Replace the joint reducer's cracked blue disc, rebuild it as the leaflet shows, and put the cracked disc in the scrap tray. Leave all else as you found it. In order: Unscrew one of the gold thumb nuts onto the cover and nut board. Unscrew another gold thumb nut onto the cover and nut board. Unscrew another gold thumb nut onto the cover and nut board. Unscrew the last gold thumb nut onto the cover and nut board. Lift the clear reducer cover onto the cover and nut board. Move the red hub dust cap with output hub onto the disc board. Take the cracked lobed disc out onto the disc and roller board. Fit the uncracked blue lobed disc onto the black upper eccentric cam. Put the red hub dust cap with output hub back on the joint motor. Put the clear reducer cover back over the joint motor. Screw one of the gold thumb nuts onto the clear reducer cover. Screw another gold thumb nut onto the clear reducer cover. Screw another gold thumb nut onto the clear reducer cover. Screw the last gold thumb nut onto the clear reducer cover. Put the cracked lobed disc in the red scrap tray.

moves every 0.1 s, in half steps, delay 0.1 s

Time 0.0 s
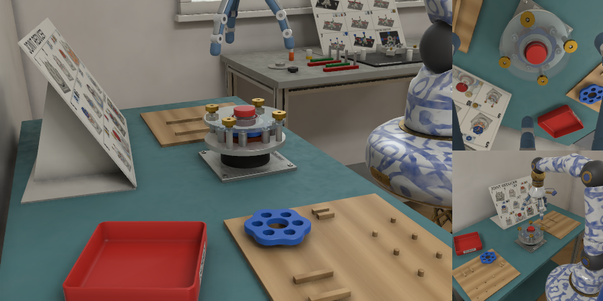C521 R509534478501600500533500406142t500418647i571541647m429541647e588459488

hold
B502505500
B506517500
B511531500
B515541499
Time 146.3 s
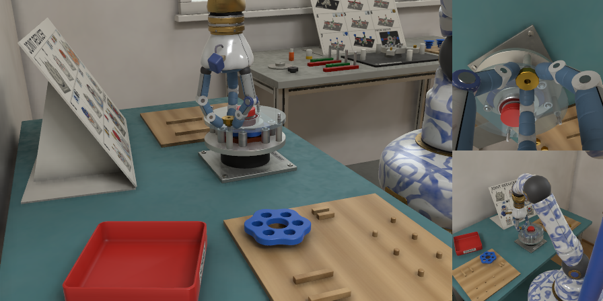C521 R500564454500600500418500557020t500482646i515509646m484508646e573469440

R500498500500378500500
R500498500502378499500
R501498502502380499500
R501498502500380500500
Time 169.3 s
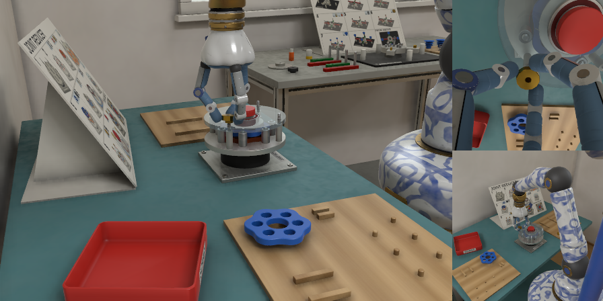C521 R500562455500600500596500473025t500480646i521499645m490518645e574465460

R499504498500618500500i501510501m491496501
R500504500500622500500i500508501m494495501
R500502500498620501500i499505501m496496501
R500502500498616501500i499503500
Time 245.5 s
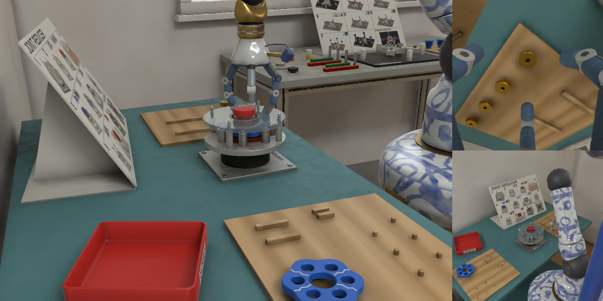C521 R514576520500600500411500455085t500443647i539522647m457525647e562471469

Rt500509500i489494500m510494500
Rt500509500i490494500m511494500
Rt500511500i495497500m511494500
R500500500t500512500i496498500m505497500
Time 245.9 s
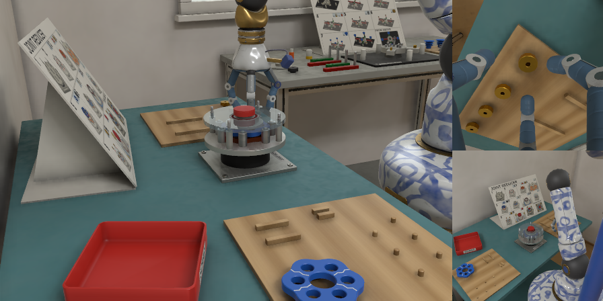C521 R514578520500600500410500457059t500454647i527515647m469518647e561471470

Rt500513500i498499500m505497500
R502508499m502499500
R502520496t500506498i492495497m510494497
R502526496t500503500i499500500m501499500
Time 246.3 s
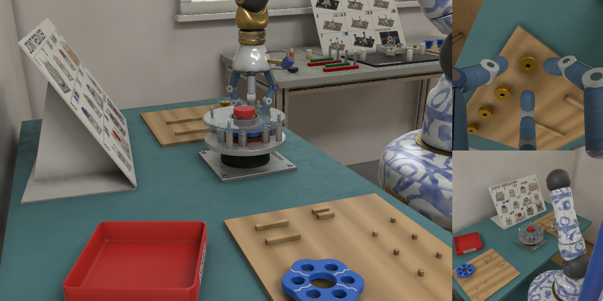C521 R514579520500600500410500457043t500468647i524514647m475514647e561471470

R501524497t500505498i495497498m506497498
R500520500t500502501i504502501m496502501
R500518500m497502501
R500512500
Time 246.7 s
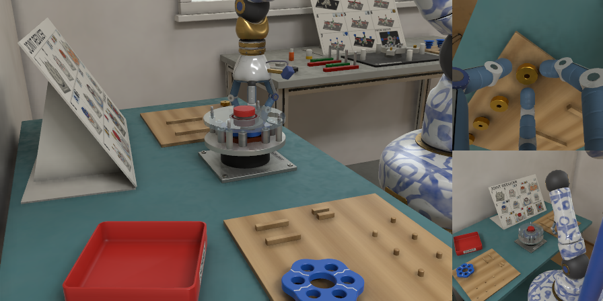C521 R514584519500600500410500457036t500472646i522512646m478513646e559473470

hold
hold
Rt500502500i500500501m502499500
Rt500506500i496498501m505497500
Ri496498500
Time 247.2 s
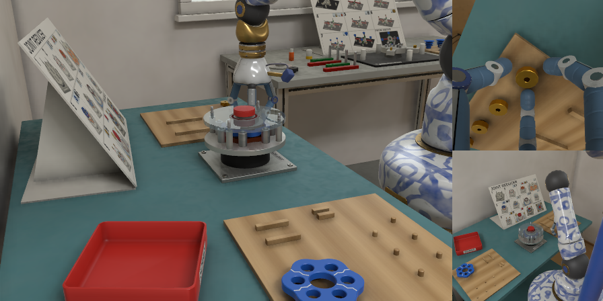C521 R514585519500600500410500457039t500473647i524514647m477514647e558474471

Rt500506500i495497500m505497500
Rt500506500i494497500m505497500
Rt500506500i495497500m505497500
Rt500506500i495497500m505497500
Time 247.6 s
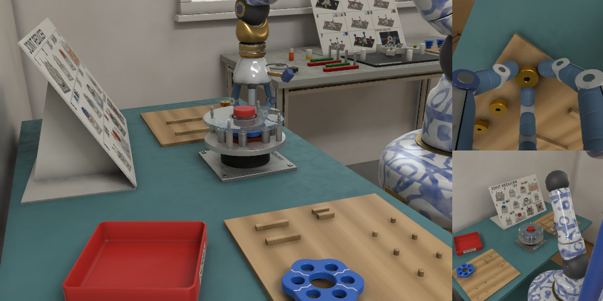C521 R514585519499600500410500457025t500481647i518510647m482510647e558474471

Rt500500499i494497499m501499499
Rt500504498i496498498m505497498
Rt500509496i491495495m511493494
Rt500513495i488493493m515491492
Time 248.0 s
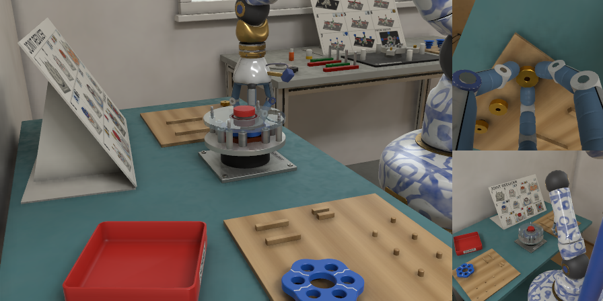C521 R514585519499600500410500457022t500481647i516509647m483510648e558474470

R500496500t500511495
R500492500
R500482500
R500474500
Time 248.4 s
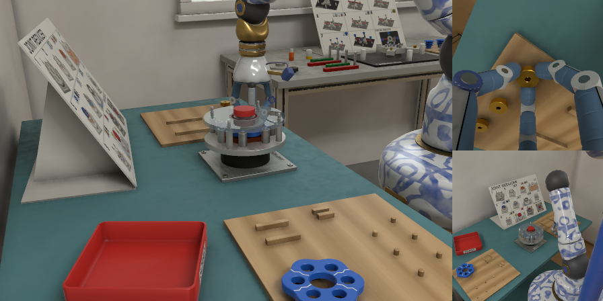C521 R514584519500600500410500457020t500483647i515509647m484510647e559473470

R502480499
R502492499
R500498500
hold
hold
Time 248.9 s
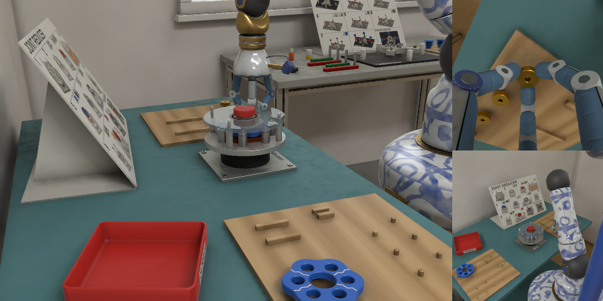C521 R514580519499600500410500457020t500483647i515509647m484510647e561472470

R501486497500486500500
R500470493500464500500
R501454483500436500500
R500446474499414498500t500511495i487492493m514490492
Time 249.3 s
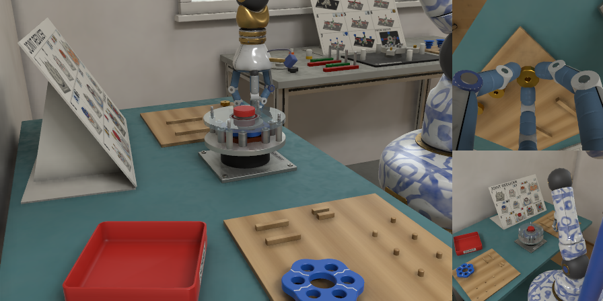C521 R514576518499600500419499441020t500483647i515509647m484510647e563470470

R502440468502400499500t500513494i485491492m516489491
R501442464502396499500t500514493i484491490m518489490e548476494
R502446457500396500500
R500450455499396498500
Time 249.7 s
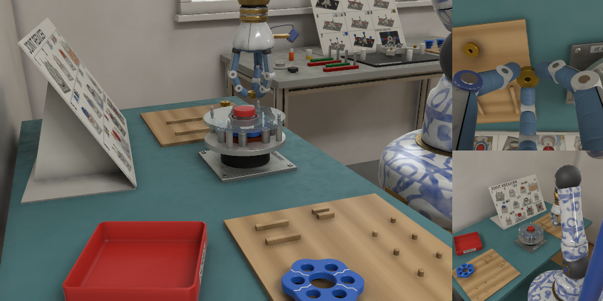C521 R514564511499600500480500402019t500483647i515509646m484510647e573464470

R501452452501396497500
R502458447502396499500
R503468440500396500500
R503478440499398498500
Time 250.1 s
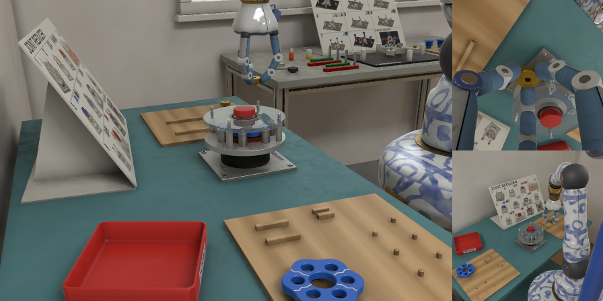C521 R515554500500600501555501416019t500483647i515509646m484510647e583461469

R502490450499420498500
R501500467500450500500
R501508478498470501500
R501508483497474499500t500511495i488492494m514490492e504498514
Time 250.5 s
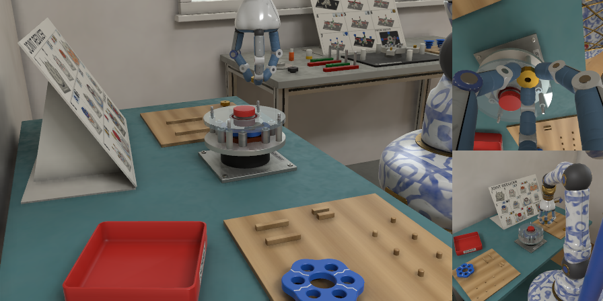C521 R515553490500600500589500454019t500483647i515509646m484510647e587459468

R501508483499474498500t500510496i489493495m513491493e507500534
R501506486500476500500e509500541
R499508484500476500500e509502541
R499518487498480501500e502504534
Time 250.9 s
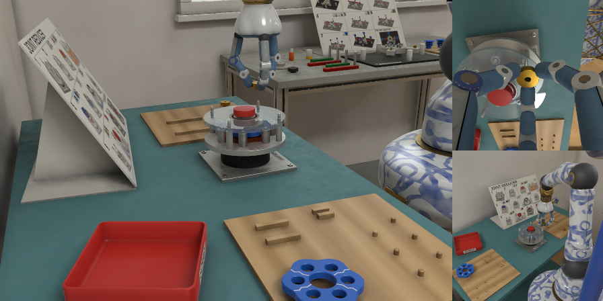C521 R515555487501600500596500472020t500483647i515509647m484510647e588459474

R499526491498488501500e496504524
R500518496498494501500e496502512
Re500500504
R502500499500500500500
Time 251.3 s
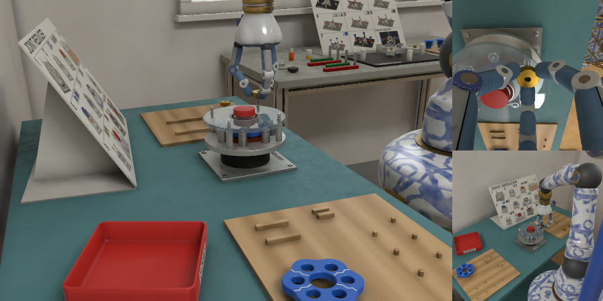C521 R515559485500600499598500480020t500483647i515509647m484510647e588460479

hold
R500498500
R498500501
R499508503
R499514503
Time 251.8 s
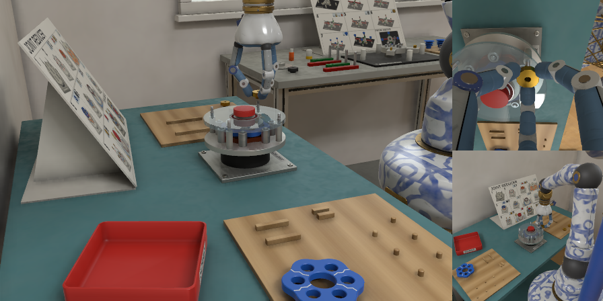C521 R515559485500600500598500480020t500483647i515509647m484510647e588460479

R500516500
R500514500
R500508500
hold
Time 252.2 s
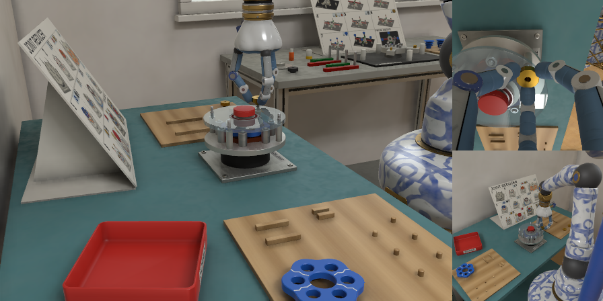C521 R515562486500600500598500480020t500483647i515509647m484510647e587461480

Rt500511495i488493494m513491493
hold
R500502500500510500500i489493494
R500502500500554500500
R500502500500598500500i488494494
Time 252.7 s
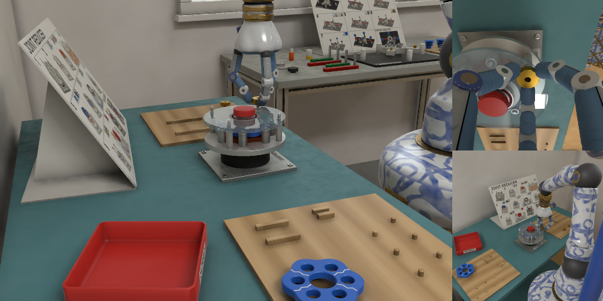C521 R515562486500600500597500477020t500483647i516509646m484510647e586461480

R500502500500618500500t500512495i486493493m514490493
R500500500500620500500t500513494i485492492m515489492
R500500500498620501500t500514494i484492492m516488491
R500502500498620501500
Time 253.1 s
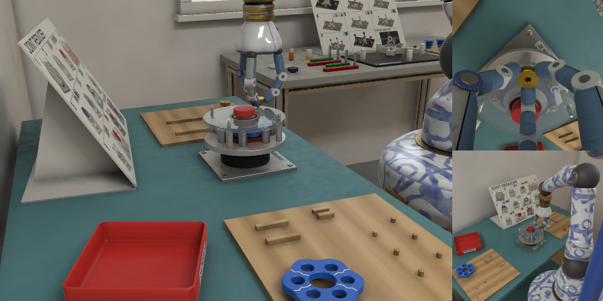C521 R515562486500600500552500415020t500483647i516508646m484510647e586460478

R499502498499622498500m515488491
R499502498499622498500t500513494
R499502498498622501500
R500502500498620501500
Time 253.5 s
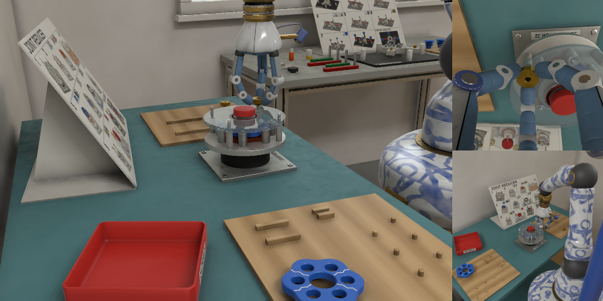C521 R515562486500600500465500406020t500483647i516509646m484509647e586460476

R498502501500622500500
R497500499499620498500
R498500501498620501500
R498502501498622501500
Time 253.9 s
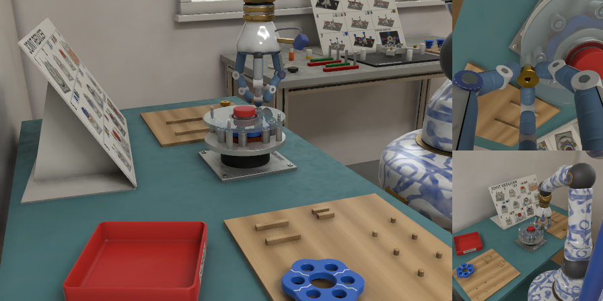C521 R515562485500600500405500468020t500483647i516509646m484509647e586460474

R500502500498620501500
R498502501500620500500
R500500500500622500500
R500502500498622501500e498500501
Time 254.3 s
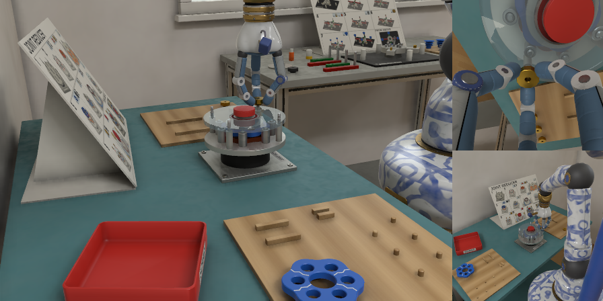C521 R515562485500600500416500554020t500483647i516508647m484509647e585460472

R500502500498620501500
R500500500500618500500
R500502500500620500500
R501502502498620501500
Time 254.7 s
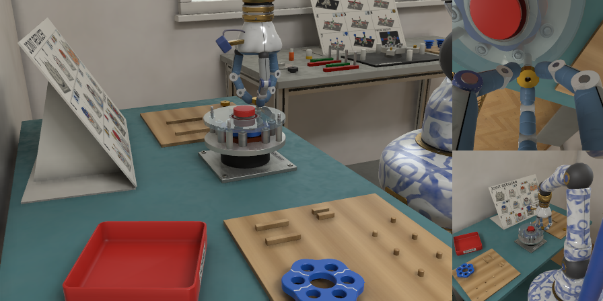C521 R515562485500600500490500599020t500483647i516509647m484509647e585460472

R501502502498622501500
R502502499500610500500
R502502499500566500500
hold
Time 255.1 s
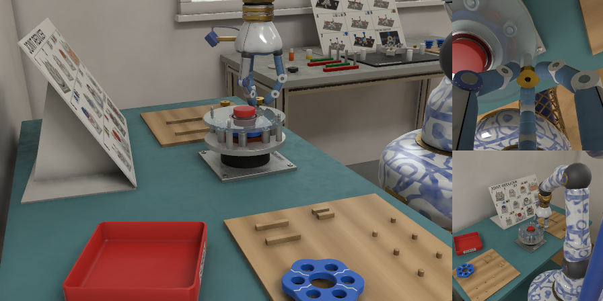C521 R515562485500600500569500572020t500483647i516509647m484509647e585460470

hold
Ri485492492m514490493
Rt500506498i492496497m507495497
Rt500499500i500500501m500499500
R502502499499496498500i501501500m499500500
R502502499499486498500t500499500i501501500m498501500
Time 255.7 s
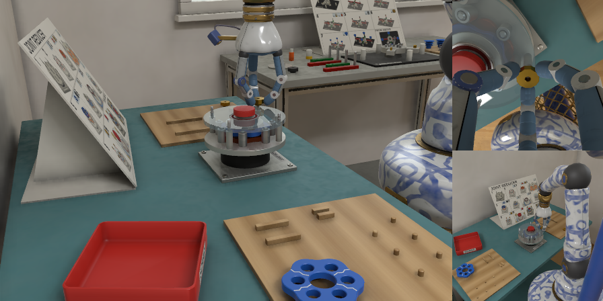C521 R515562485500600500576500565022t500481647i517509648m484510647e585460470

R500502500502446499500t500498499i501501499
R500500500503406501500t500497499i502501499m497502499
R500500500500386500500t500493499i505503499m496502500
R500500500500380500500t500495500
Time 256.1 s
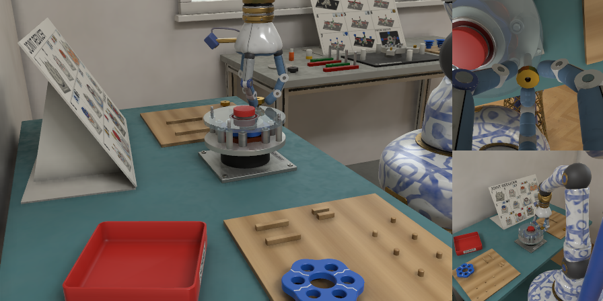C521 R515563485500600500538500593027t500478647i519510647m481511646e585460471

R500500500500380500500t500498500i502502500
R500500500500380500500
R500500500502380499500
R500500500502378499500
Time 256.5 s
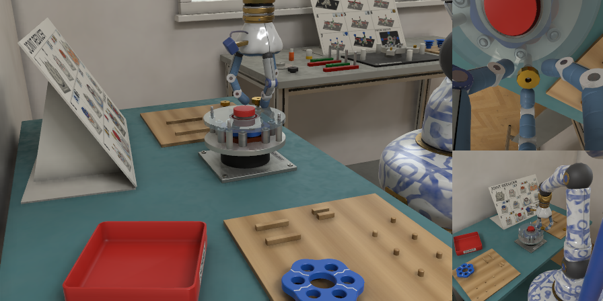C521 R515563485500600500452500588034t500475647i522513646m479512647e585460472

R500500500500378500500
R500500500500380500500
R500500500500380500500e504502514
R500500500502380499500
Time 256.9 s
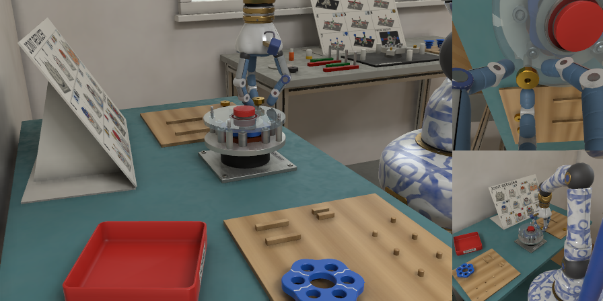C521 R515563485500600500401500516034t500475647i522513646m479512647e585460473

R499500503502380499500
R500500500500378500500
R500500500500378500500
R500500500500380500500
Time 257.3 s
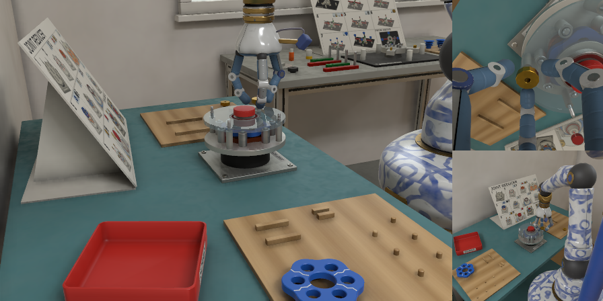C521 R515563485500600500426500433034t500475647i522513646m479512647e586460475

R500500500502380499500
R501500502503380501500
R500500500501380502500
R500500500500378500500
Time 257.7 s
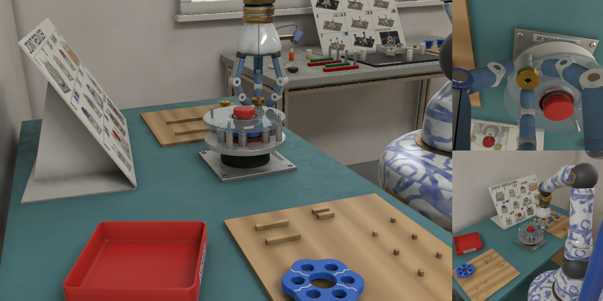C521 R515563485500600500506500400034t500475647i522513646m479512647e586460477

R500500500502380499500
R500500500502380499500
R500498500500382500500e503502517
R498500501500390500500
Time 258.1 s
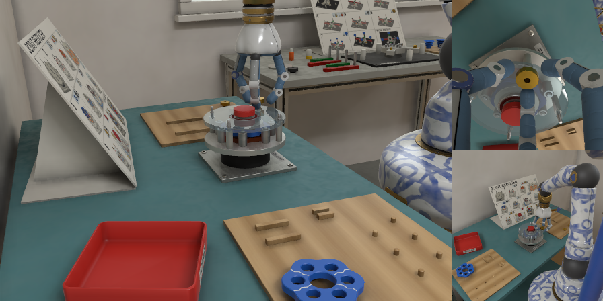C521 R515563485501600500582500443034t500475647i522513646m479512647e586461479

R501500502501432502500
hold
hold
R498500501
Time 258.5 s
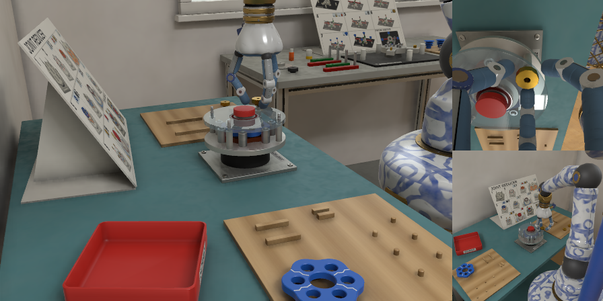C521 R515563485500600500598500480034t500475647i522513646m479512647e587461481

Rt500503500i498499500m503498500
Rt500505500i496497500m505497500
Rt500505500
Rt500505500i496497500m505497500
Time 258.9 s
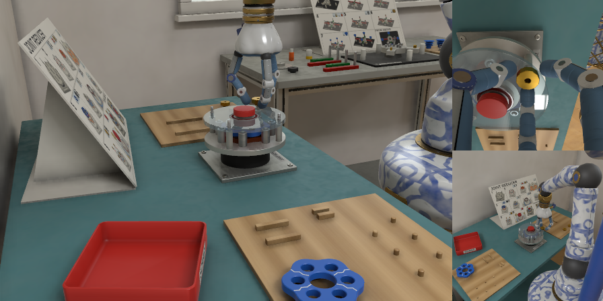C521 R515563486500600500598500480027t500479647i519511646m482510647e586461481

Rt500505500i496498500m503499499
Rt500501500i496498500m501500499
Rt500503499i497498499m505497498
Rt500507497i492495496m511494495
R500500500500508500500t500509496i490494494m513492494
R500500500499548498500
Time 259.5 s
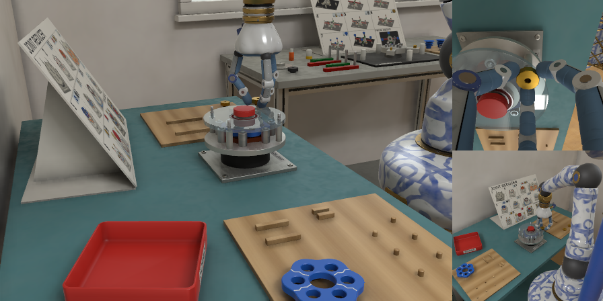C521 R515563486500600500598500480022t500482647i516509647m483509647e586461481

R500500500499592498500
R500500500498616501500t500509496i490495495m512492494
R500498500500620500500t500510495i488494494m513491493
R500498500500620500500t500511495i486494493m514490492
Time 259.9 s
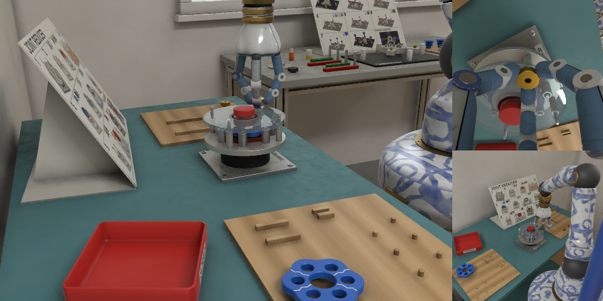C521 R515563485500600500571500430020t500482646i517509646m485510647e586461479

R500500500500620500500i485493492m515490491
R502498499498620501500t500511495
R500498500498620501500
R500500500499622498500
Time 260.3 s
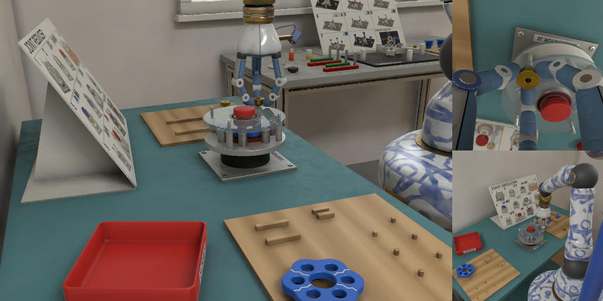C521 R515563486499600500490500401020t500483646i516509646m485509647e586460477

R500500500499620498500
R500498500498620501500i485494493m514489492
R500498500498620501500
R500498500500622500500
